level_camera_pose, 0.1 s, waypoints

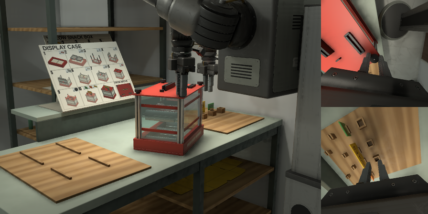R 226 307 1756, 0 100 0, 62 0 -78, 20. L 70 229 1248, 0 100 0, 37 0 -93, 23. Base. Camera 454, 0 22 98, 100 0 0
R556577689500600500562500422020 L518557562500600500537500407023 B500500500

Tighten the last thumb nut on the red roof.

L518557562500600500528500404000
